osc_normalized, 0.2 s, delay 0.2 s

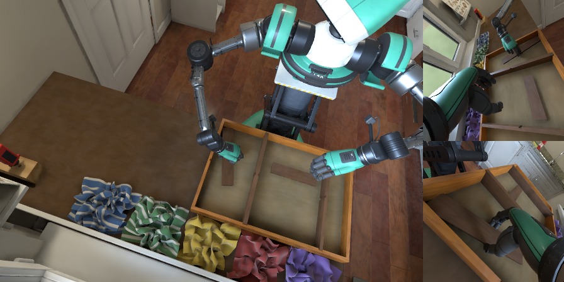R 452 -236 751, 0 0 -100, -28 96 1, 44, tips 15 13 124, 24 73 126, 7 73 125, -10 43 56, -22 42 51. L 495 81 982, 0 0 -100, -34 94 0, 49, tips 15 -15 124, 21 -79 125, 4 -79 125, -12 -80 122, -28 -82 109. Base. Camera 943 -235 1764, -47 -8 -88, -30 95 7

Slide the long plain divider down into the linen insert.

[0.012, 0.007, 0.047, 0.000, 0.000, 0.000, 0.39, 0.000, 0.000, 0.000, 0.000, 0.000, 0.000, 0.000, 0.000, 0.000, 0.000, 0.000, 0.000, 0.000, 0.000, 0.000, 0.000, 0.000, 0.000, 0.000, 0.000, 0.000, -0.03, 0.000, 0.000, 0.000, 0.000, 0.000, 0.000, 0.000, 0.000, 0.000, 0.000, 0.000, 0.000, 0.000, 0.000, 0.000, 0.000, 0.000, 0.000]
